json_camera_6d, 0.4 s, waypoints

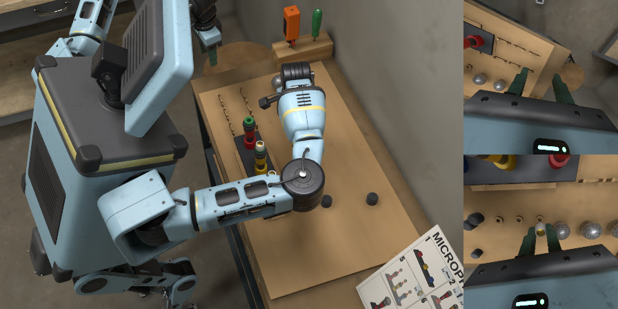R 175 -81 1467, 7 56 83, -47 -71 52, 21. L -68 -290 1508, 6 55 83, -47 -72 52, 50. Base. Camera 1291, -6 -56 -83
{"right": {"position": [0.175, -0.081, 1.467], "rotation": [-0.879, 0.425, -0.216, -0.472, -0.711, 0.522], "gripper": 0.021}, "left": {"position": [-0.068, -0.290, 1.508], "rotation": [-0.883, 0.420, -0.212, -0.466, -0.719, 0.516], "gripper": 0.050}, "base": [0.000, 0.000, 0.000]}

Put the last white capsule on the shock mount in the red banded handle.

{"right": {"position": [0.101, -0.114, 1.428], "rotation": [-0.879, 0.425, -0.217, -0.472, -0.710, 0.522], "gripper": 0.001}, "left": {"position": [-0.068, -0.290, 1.507], "rotation": [-0.883, 0.420, -0.212, -0.466, -0.718, 0.517], "gripper": 0.050}, "base": [0.000, 0.000, 0.000]}
